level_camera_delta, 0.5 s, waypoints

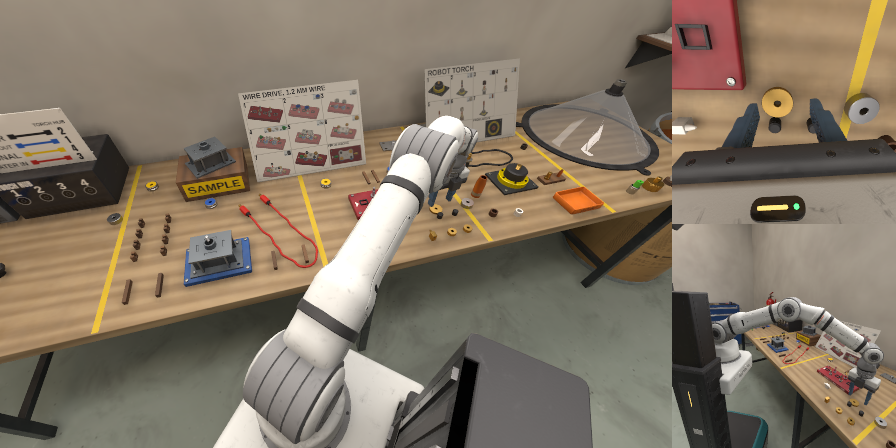R 341 678 713, 1 100 1, 93 -1 36, 58. Base. Head -64 48. Camera 720, 0 75 67, 100 0 0

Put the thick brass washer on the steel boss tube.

R493528493500500500491 B500500500
